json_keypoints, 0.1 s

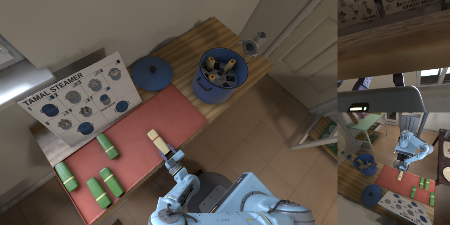R 518 142 840, 99 0 -14, 0 100 0, 42. Base. Camera 457 237 1655, 23 -30 -93, -65 -76 8
{"arm": {"points": [399.2, 142.8, 857.2, 518.0, 111.4, 840.4, 518.1, 173.4, 840.4]}, "base": [0.0, 0.0, 0.000]}

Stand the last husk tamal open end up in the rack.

{"arm": {"points": [401.1, 143.2, 863.8, 519.3, 116.6, 843.6, 519.5, 169.2, 843.8]}, "base": [-0.2, 0.0, 0.000]}
